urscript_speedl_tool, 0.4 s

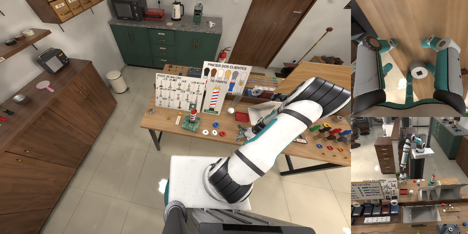R 545 872 354, -1 100 0, 100 1 8, 92, tips 0 -54 146, 51 -17 147, 32 44 146, -32 44 146, -51 -17 146. Base. Camera 888, 0 84 54, 100 0 0

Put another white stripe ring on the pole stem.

speedl(in_tool([0.001, 0.005, 0.000, 0.00, 0.00, 0.00]), a=5)
rq_move(120)
set_thumb([0.000, 0.012, -0.001])
set_index([-0.011, 0.004, -0.001])
set_middle([-0.006, -0.008, 0.000])
set_ring([0.006, -0.008, 0.000])
set_little([0.011, 0.005, -0.001])
set_base([0.000, 0.000, 0.000])
